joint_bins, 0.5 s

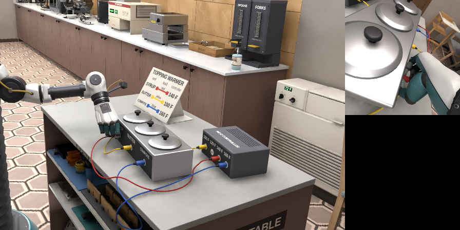R joints 35 12 61 -26 -81 85, 566 -442 28, 16 1 -99, 6 -100 0, 3, tips 17 34 106, 18 58 107, 6 45 63, -10 43 56, -22 42 51. Torso joints 387. Base. Camera 270 -1777 600, 34 88 -33, 94 -35 5

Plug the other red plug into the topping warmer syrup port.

128 128 128 128 128 128 23 127 121 130 126 137 130 128 128 128 128 128 128 128 128 128 128 128 128 128
